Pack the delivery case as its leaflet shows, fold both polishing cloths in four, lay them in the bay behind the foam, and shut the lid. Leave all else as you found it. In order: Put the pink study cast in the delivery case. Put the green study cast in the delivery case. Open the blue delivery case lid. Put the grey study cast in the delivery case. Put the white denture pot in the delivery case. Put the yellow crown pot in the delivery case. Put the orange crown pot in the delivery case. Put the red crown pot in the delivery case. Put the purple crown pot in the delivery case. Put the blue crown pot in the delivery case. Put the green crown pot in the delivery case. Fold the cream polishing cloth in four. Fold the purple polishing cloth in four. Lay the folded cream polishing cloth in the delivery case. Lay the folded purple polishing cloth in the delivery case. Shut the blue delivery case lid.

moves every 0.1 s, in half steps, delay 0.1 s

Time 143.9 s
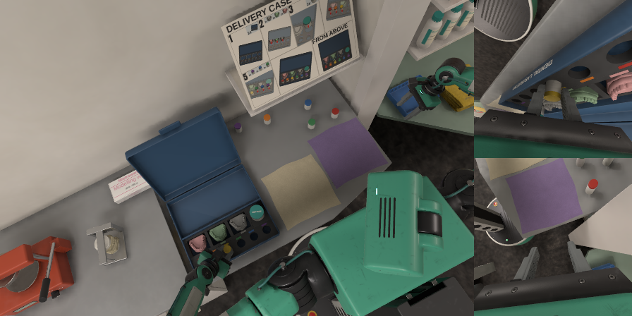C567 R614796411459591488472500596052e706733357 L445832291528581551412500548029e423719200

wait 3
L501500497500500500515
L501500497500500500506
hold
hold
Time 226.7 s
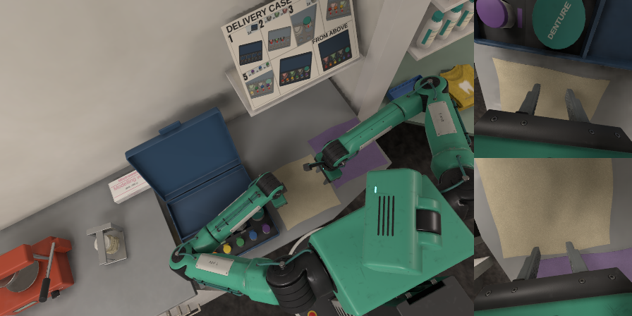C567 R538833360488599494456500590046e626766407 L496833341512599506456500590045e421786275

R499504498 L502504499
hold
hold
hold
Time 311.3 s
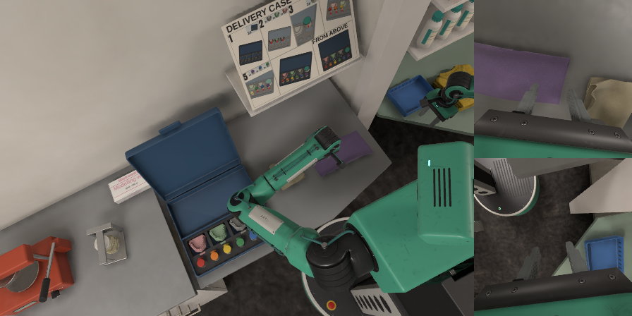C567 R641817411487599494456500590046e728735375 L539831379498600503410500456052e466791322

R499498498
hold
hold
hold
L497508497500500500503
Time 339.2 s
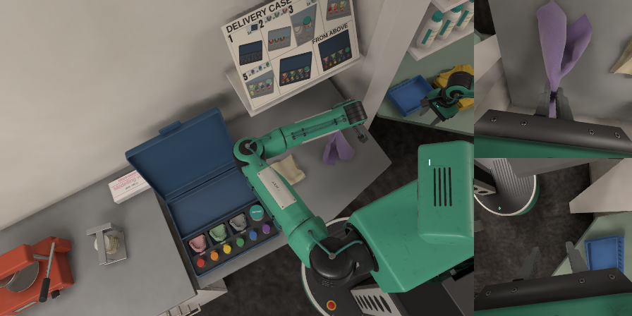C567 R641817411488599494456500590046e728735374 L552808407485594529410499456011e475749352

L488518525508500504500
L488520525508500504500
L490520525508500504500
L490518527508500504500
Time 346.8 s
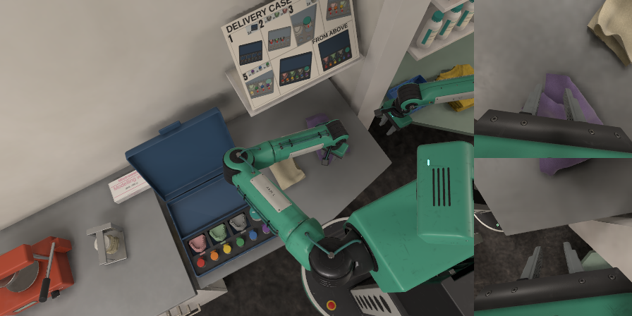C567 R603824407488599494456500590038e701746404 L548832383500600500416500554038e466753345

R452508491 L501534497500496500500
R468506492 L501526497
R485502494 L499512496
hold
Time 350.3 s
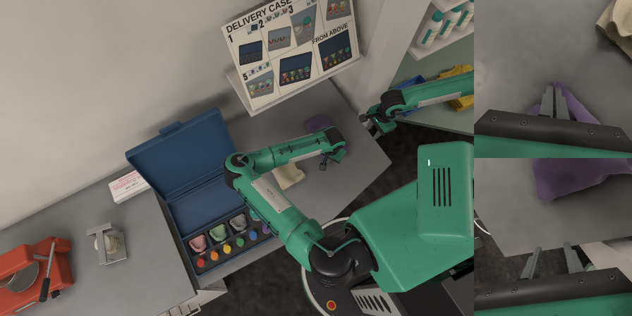C567 R591827404488599494456500590038e687750412 L547841383503600503418501558002e465759343

R468502481 L485492488507520491500
R468502481502500499500 L486492490509520490500
R468502481 L484492491510522492500
R466502482 L483492489508522493500
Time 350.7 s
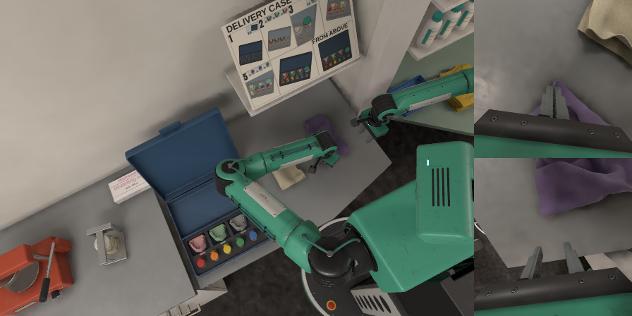C567 R583827400489599494456500590038e679752416 L544839381511599508429502570002e458757336

R467502484499500498500 L485492488507520491500
R469500483 L486492490507520491500
R468500481502500499500 L486492490507520491500
R468502481 L487492488507520491500
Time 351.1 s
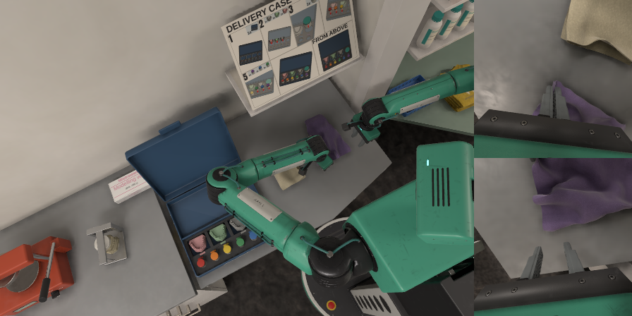C567 R575828397490599494456501590038e669755419 L540838379520597512443501582002e451756328

R469502483 L485492488507520491500
R476500487 L489494491506516494500e482488479
R484500491 L494496494505510496500
R494500494
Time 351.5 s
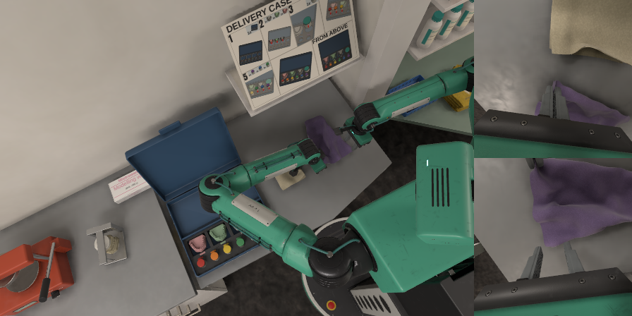C567 R569829394490599495456500590038e662757420 L537836377527595514454500589002e447754323

L501498497500502500500
hold
R501498497501500497500
hold
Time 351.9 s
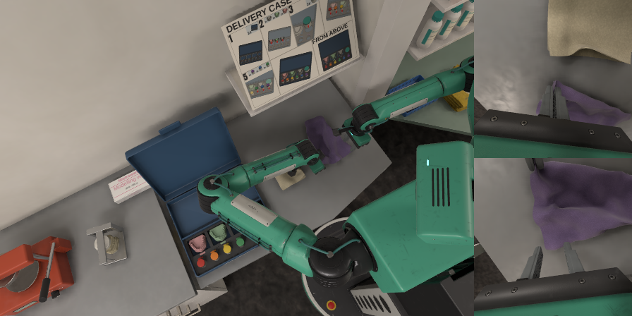C567 R569829393490599495456500590038e662757420 L537836377527595514455500590002e447754323

R499498498500500500500
R499500498
R501512496501500497500
R499524492502500495500
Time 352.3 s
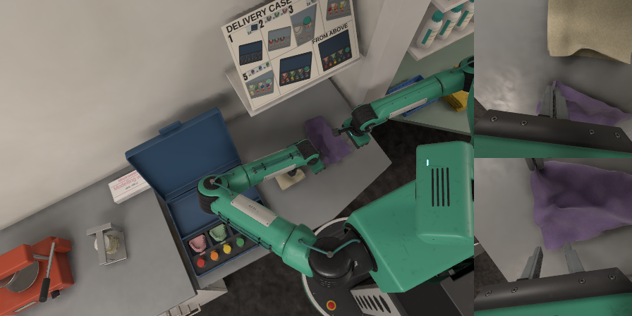C567 R568829393491599495456500590038e661757420 L537836377527595514455500589002e447754323

R497534491504500494500e473512503
R497538492504500492500
R500532494502500495500 L499498498
R501522496501500497500
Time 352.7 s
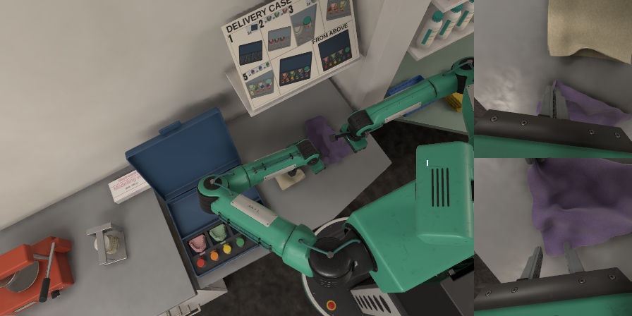C567 R568837392496600498456500590038e656761420 L537836377527595514455500589002e447754323

R503510497
R502502499
hold
hold
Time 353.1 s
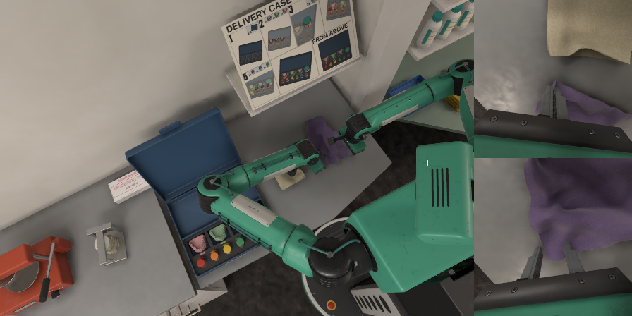C567 R568839392497600498456501590038e656762420 L537836377527595514455500589002e447754323

hold
R499500498
R501502497
R501504497
R501502497500500500494
R499500498
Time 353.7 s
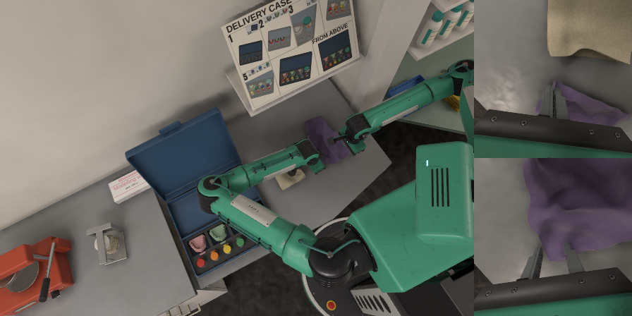C567 R568840392497600498456501590036e655762420 L537836377527595514455500589002e447754323

R499500498500500500493
hold
R501500497500500500494
R501502497
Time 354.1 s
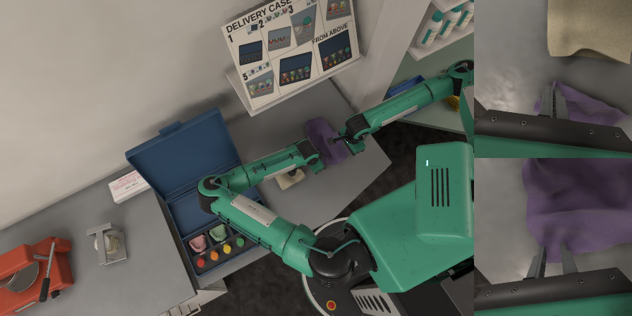C567 R568840392497600498456501590019e655762420 L537836377527595514455500589002e447754323

R501502497500500500492
R501504497
hold
R501504497500500500500
R501502497500500500496
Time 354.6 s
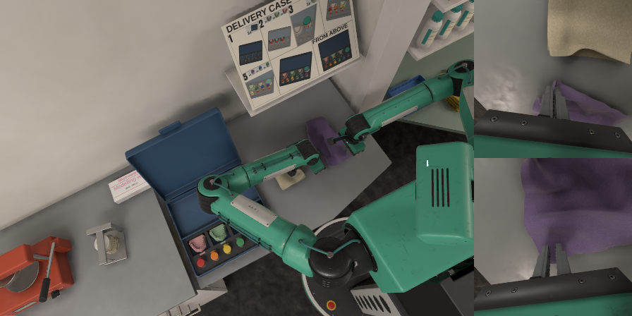C567 R568841392497600498456500590011e655762420 L537836377527595514455500589002e447754323

hold
R501504497500500500495
hold
hold
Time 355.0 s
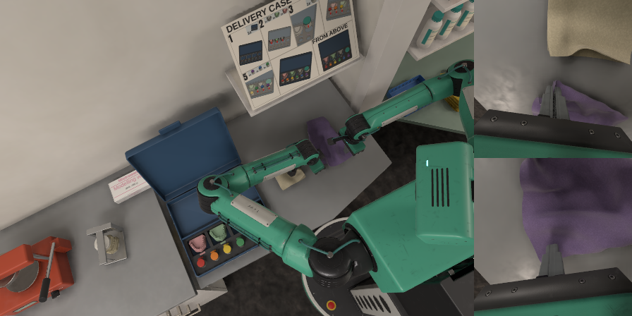C567 R568841392497600499456500590000e655762420 L537836377527595514455500589002e447754323

hold
R503502497
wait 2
R501494497497500499514
R501486497497500499522
R500478500
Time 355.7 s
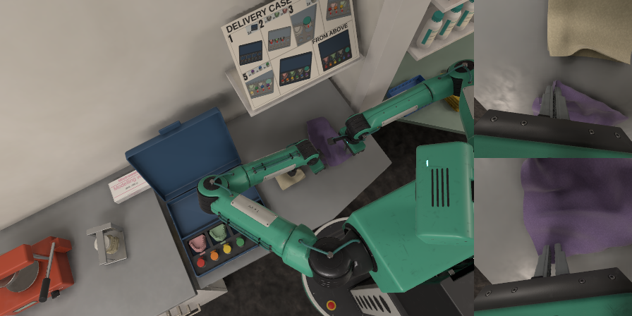C567 R568839392497600498456501590022e655762420 L537836377527595514455500589002e447754323

R500472500500500500516
R500476500
R500484500
R500492500
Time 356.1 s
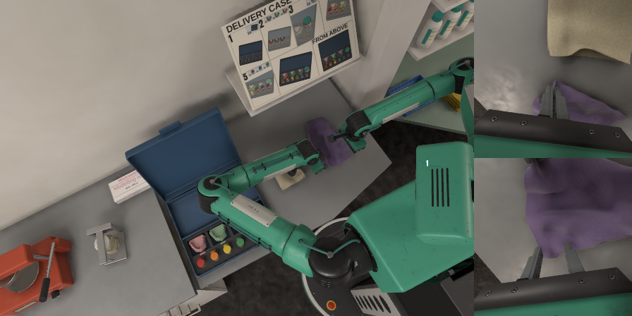C567 R568835392497600498456501590038e656759421 L537836377527595514455500589002e447754323

hold
hold
R501508497
R501518497
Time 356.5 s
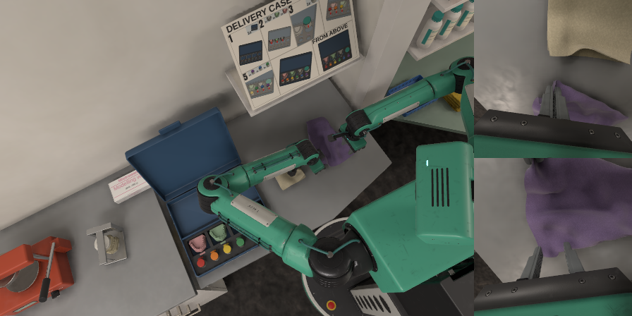C567 R568835392497600498456501590038e656760421 L537836377527595514455500589002e447754323

R501522497
R499520498
R499510498
hold
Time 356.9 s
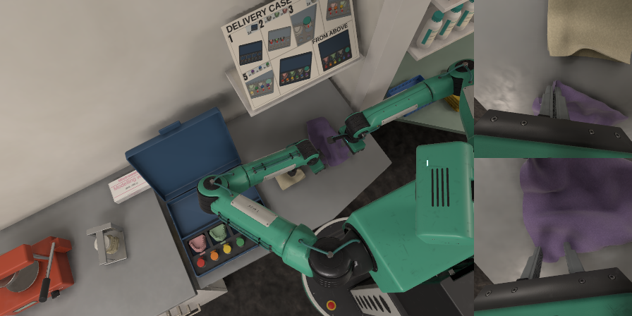C567 R567839392497600498456501590038e655762420 L537836377527595514455500589002e447754323

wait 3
R502500499
hold
hold
R501498497
hold
hold
R501500497
R501502497
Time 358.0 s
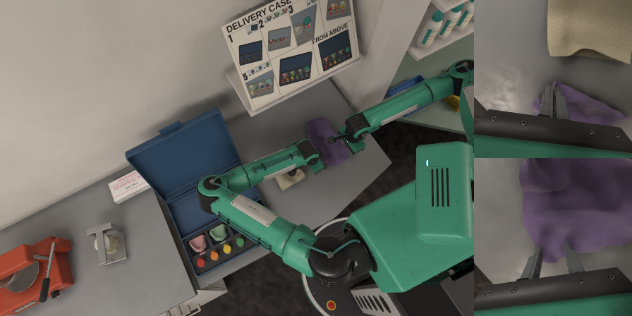C567 R568840392497600498456501590038e655762420 L537836377527595514455500589002e447754323

R501504497
R500504500500500500492
R500504500
R501504497
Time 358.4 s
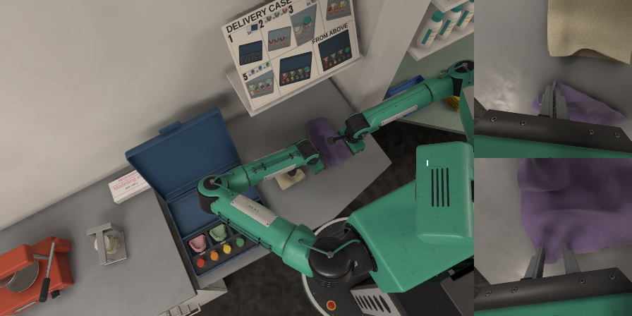C567 R568840392497600498456501590030e655762420 L537836377527595514455500589002e447754323

hold
R501502497500500500494
hold
R501504497500500500493
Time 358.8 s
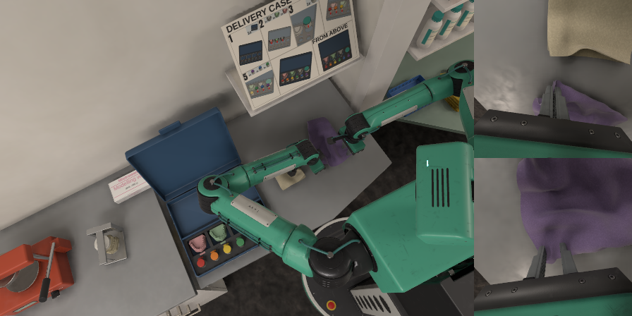C567 R568841392497600498456501590024e655762420 L537836377527595514455500589002e447754323

hold
R502502495500500500493
hold
R501504497500500500497
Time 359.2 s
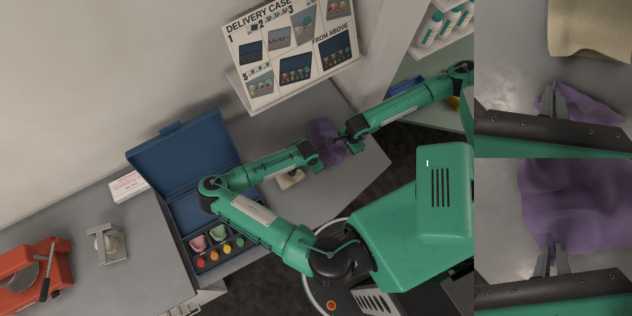C567 R568841392497600499456500590011e655763420 L537836377527595514455500589002e447754323

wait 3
R501502497
hold
hold
R501504497
hold
hold
R501502497
hold
hold
R501504497
hold
hold
R501502497
hold
R501504497
hold
hold
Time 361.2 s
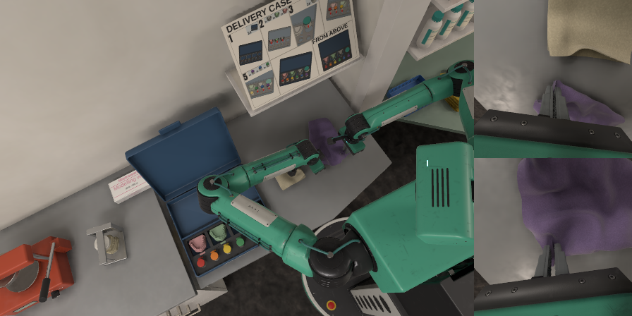C567 R568841392497600499456500590007e655763420 L537836377527595514455500589002e447754323

R501502497
hold
R501504497
hold
hold
R501502497
hold
R501504497
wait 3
R501502497
hold
R501504497
hold
hold
R501502497
hold
R501504497
hold
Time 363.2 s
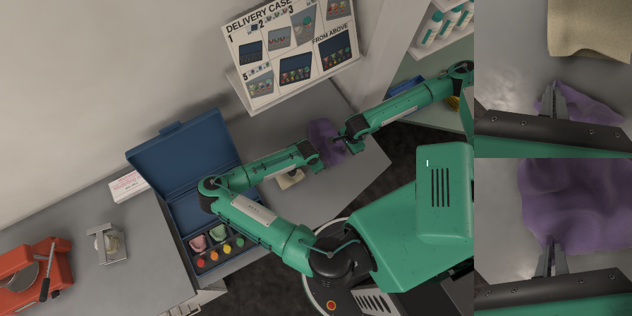C567 R568841392497600499456500590007e655763420 L537836377527595514455500589002e447754323

hold
hold
R501502497
hold
R501504497
hold
hold
R501502497
hold
R501504497
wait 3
R501502497
hold
hold
R501498497
hold
R500500500500500500495
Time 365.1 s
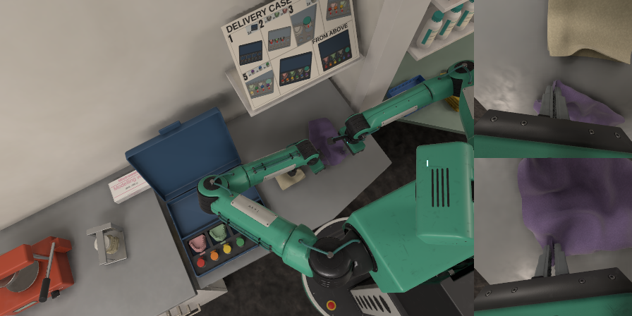C567 R568840392497600499456500590006e655763420 L537836377527595514455500589002e447754323

hold
R501500497500500500506
hold
hold
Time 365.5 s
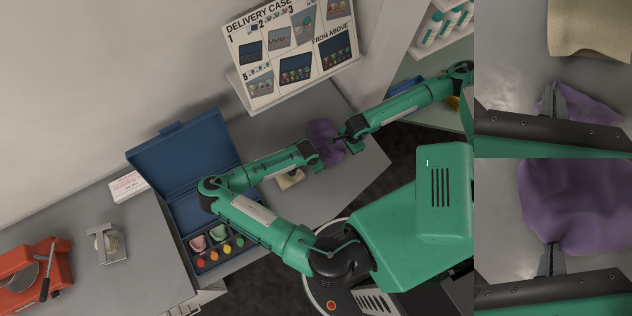C567 R568841392497600499456500590007e655763420 L537836377527595514455500589002e447754323

hold
R501498497500500500495
hold
hold
hold
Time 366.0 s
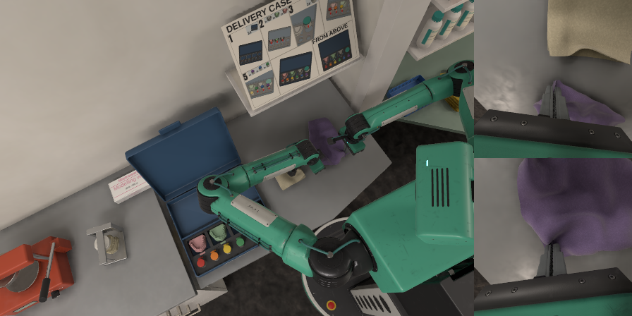C567 R568840392497600498456500590003e655763420 L537836377527595514455500589002e447754323

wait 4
L501498497
R502494499 L503496497
R503492497 L502494495
R505490496499500503500 L502492495499500503500
R506490498 L501492496
R506488498498500501500 L503492497499500503500
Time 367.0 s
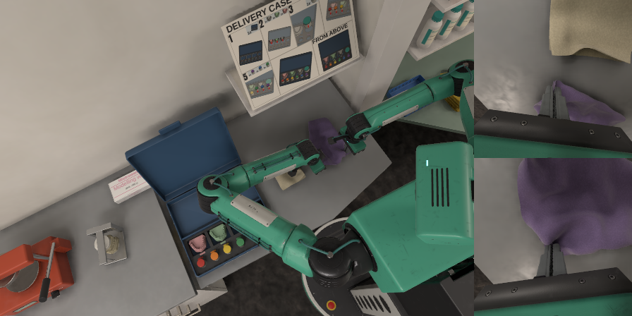C567 R568839392496600498456500590003e657762420 L537835376526596513455500589002e447753324

R503488497 L502492495499500503500
R503488497499500503500 L501492496499500503500
R503488497 L501494496499500503500
R506488498 L502492495499502503500
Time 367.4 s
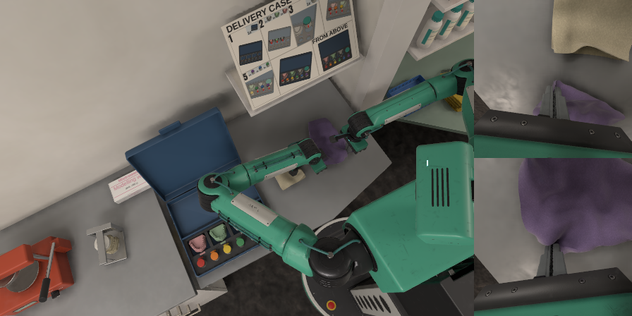C567 R569837392495600497456501590003e658761420 L537834376525596513455500589002e447752324

R506488498 L502492495
R506488498499500503500 L502492495499500503500
R506488498 L501492496
R506490498 L502492495499500503500
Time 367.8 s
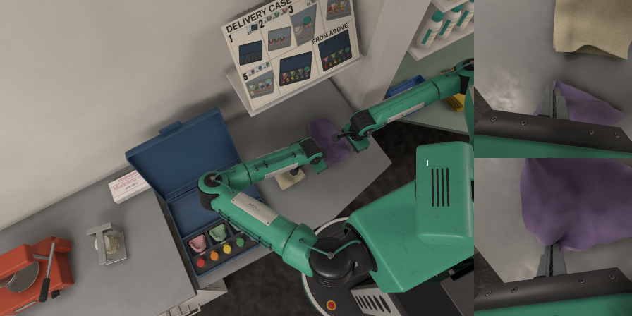C567 R570834392494600496456501590003e661760420 L538832375523597511456500590002e448751325

R505490496 L502494495499500504500
R507490495499498503500 L502494495
R508490497 L501492496499500503500
R508490497499500503500 L501492497
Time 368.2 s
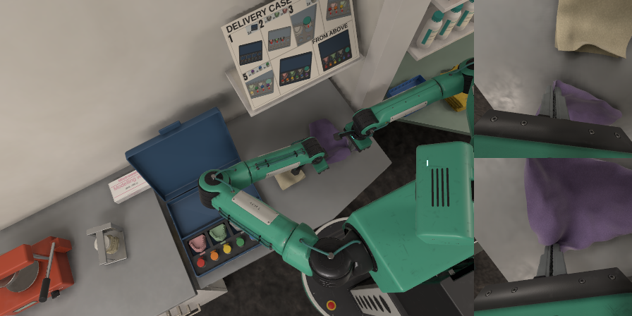C567 R571832391493600496455501589003e663759419 L538831374521597511455500590002e448750327

R508490497 L503492497499500503500
R506490498499500503500 L502492495
R506490498 L501492496499500503500
R508490497 L501494496
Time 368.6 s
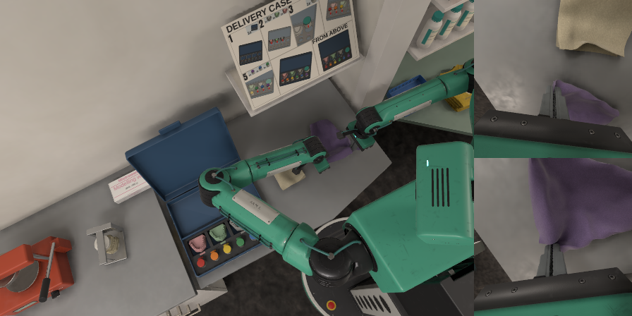C567 R573830391491599495455501589003e666758419 L538830374519598510455500589002e449749328

R509490497499500503500 L502494495499502503500
R508490497 L502492495
R508492497 L502492495499500503500
R508492497499500503500 L501492496
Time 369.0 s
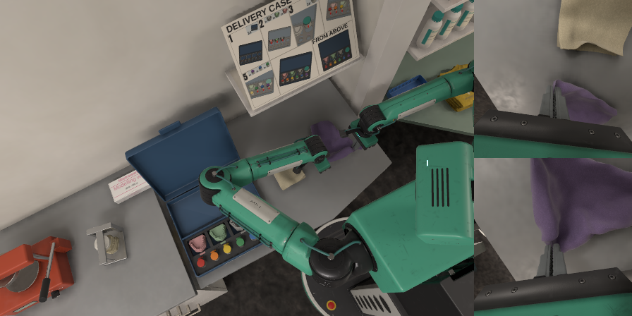C567 R574829391490599494455501589003e668757419 L539828373518598509456500590002e449748328

R508492497 L501492496499500503500
R509492497 L502494495
R508492497 L502494495
R504494499
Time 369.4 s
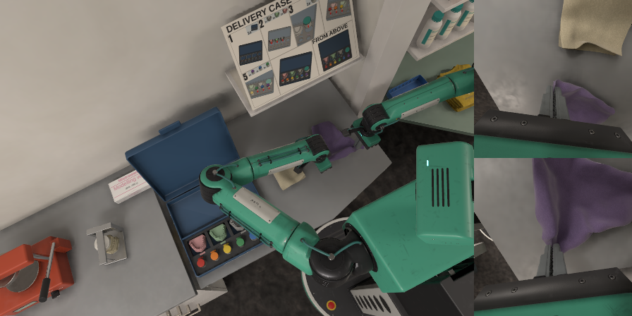C567 R576827391488599493455501589003e671756418 L539827373516598508456500590002e450747329

L499498498
hold
hold
hold
R501498497 L499498498501500502500
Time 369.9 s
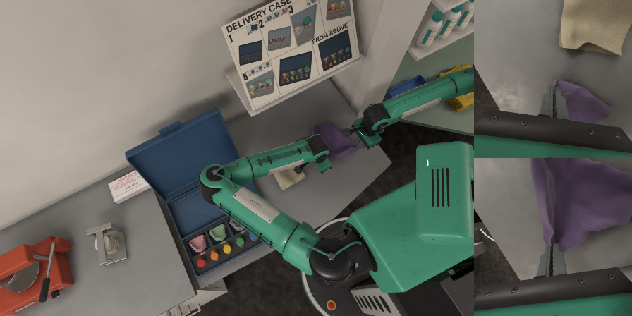C567 R577827391489599493455501589003e671756418 L539827373516598508456500590002e450747329

R504494499 L499494498
R504490501 L501490497
R504488501 L501488497
R504488499 L501488497498500501500
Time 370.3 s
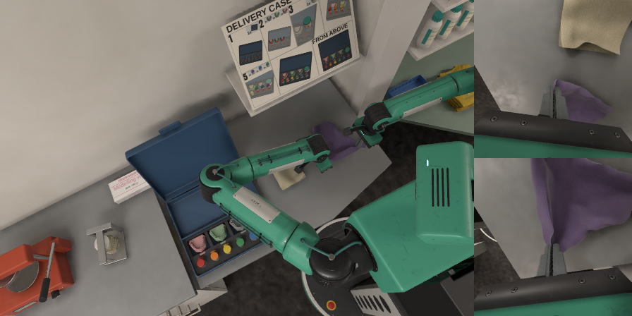C567 R577825392489599493455501589003e672755418 L539825373515598508456499590002e450746329

R502488499 L501488497
R503488501 L499488498
R504488501 L499488496501500502500
R504488499 L499488496
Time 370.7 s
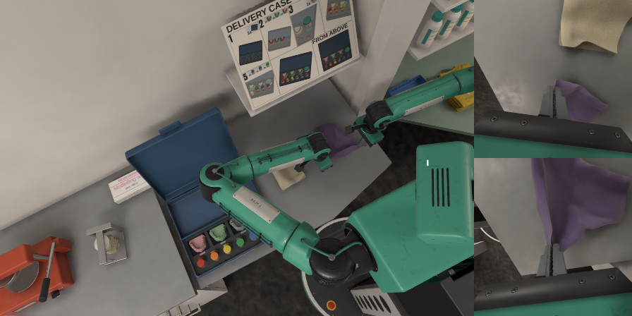C567 R578823392488599493455501589003e673754418 L539823372515599508455500590002e450745330

R504488499 L501488497
R506488500500500500500 L499488498
R506488500 L499488498
R504490501 L499488498499500503500
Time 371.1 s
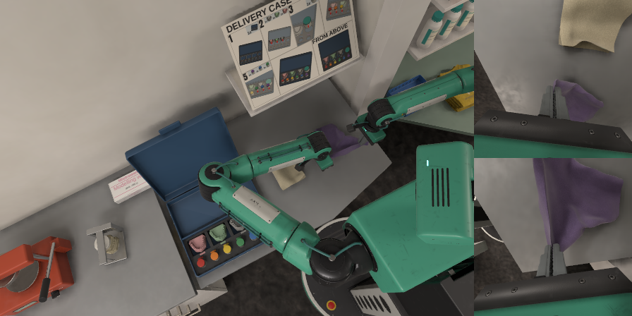C567 R579821392488599493455501589003e674753417 L539821373515599508455500590002e450744330

R504490501500500500500 L499488496
R505488502 L499488496
R504488501 L499488496
R499502496 L499502498
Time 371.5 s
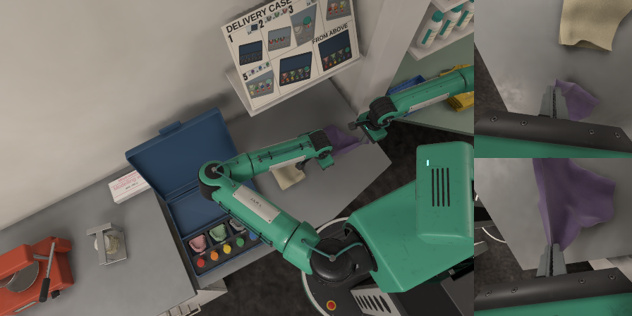C567 R579818393487599493455501589003e676752417 L539818372514599507455500590002e450742330

R499508496
hold
R502498499
hold
hold
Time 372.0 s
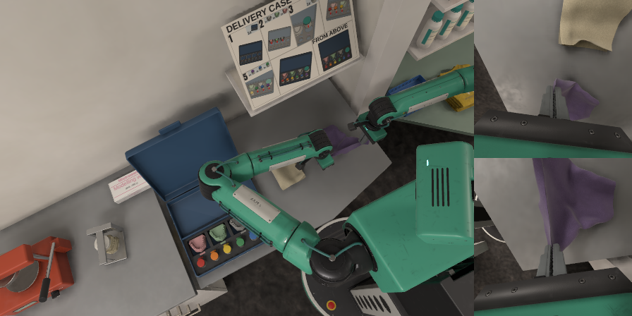C567 R579819393488599493455501589003e676752417 L539819373514599507455500590002e450742331

hold
R499486498 L499486496
R499472496502500499500 L499474496498502501500
R501460496 L499462498
R500454494502502499500 L499454498499500503500
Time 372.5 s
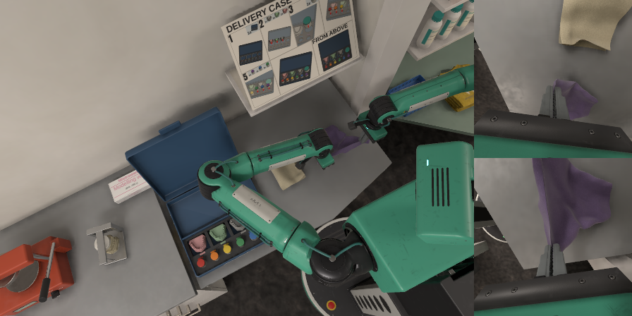C567 R579816392488599493455500589003e675751418 L539816372514599506456500590002e450741330

R500452494 L501452497
R500452494 L501452497
R501450496 L501452497
R501450496 L501450497
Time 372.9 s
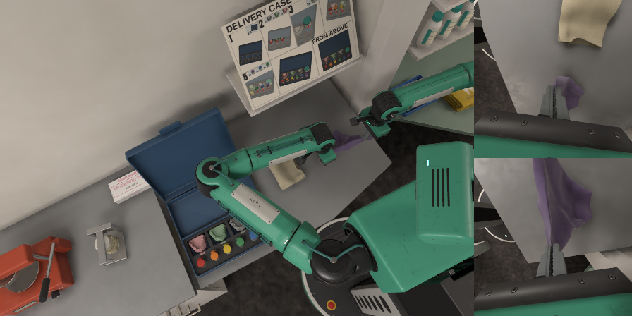C567 R579806392488599494456500590003e675746418 L539806372512599506456500590002e450735331

R501450496 L501450496e499468498
R501450496 L501450496e499468496
R501450496e497474503 L501452496e498472494
R501452496 L501454496e498476494
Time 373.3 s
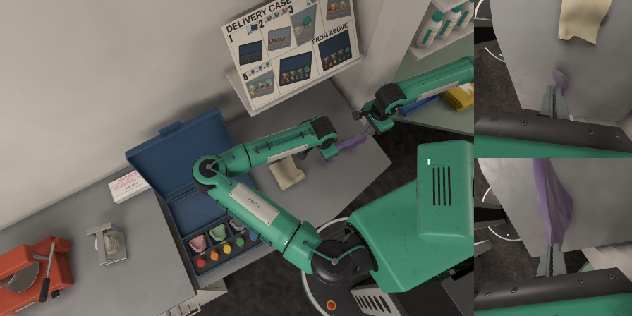C567 R579795391488599494456500590003e675741419 L539795372512599506456500590002e449728330

R499448498 L501450497
R501452497 L501452496
R501462497 L501462496
R501474497 L501476496
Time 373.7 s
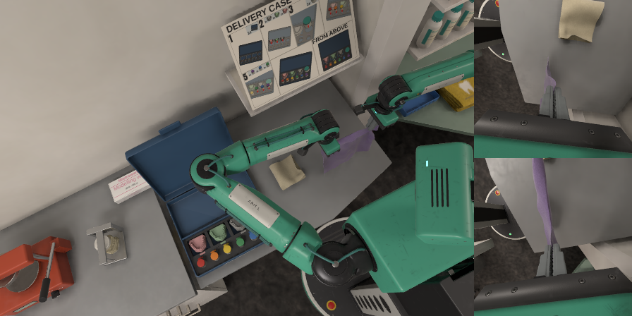C567 R579783391488599494456500590003e675734419 L540784372512599506456500590002e449721329

L501486497
R499496498
R499498498
hold
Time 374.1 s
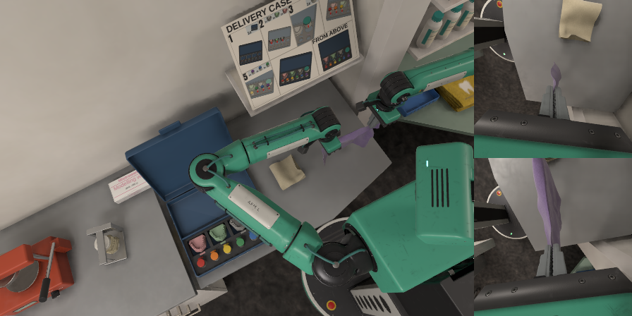C567 R579781391488599494456500590003e675734419 L540782372512599506456500590002e449721329

hold
hold
hold
hold
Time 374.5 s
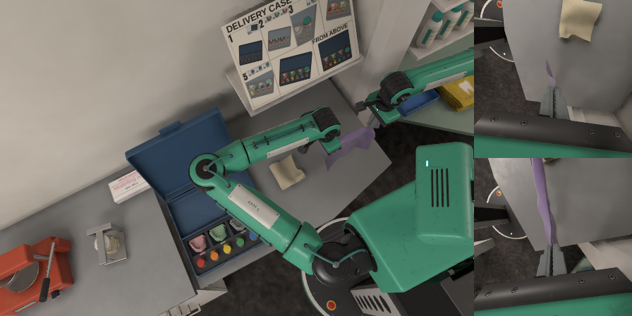C567 R579781391488599494456500590003e675734419 L540782372512599506456500590002e449721329

hold
hold
R499498496
hold
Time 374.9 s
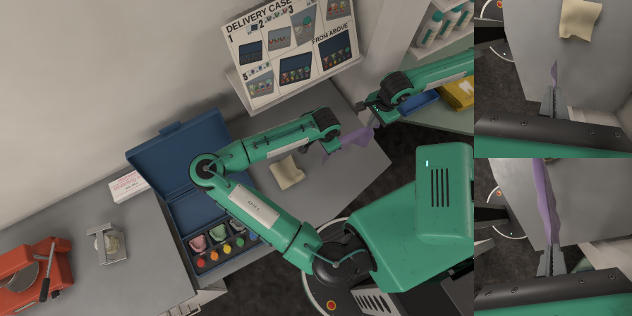C567 R579781391488599494456500590003e675734419 L540782372512599506456500590002e449721329

hold
hold
hold
hold
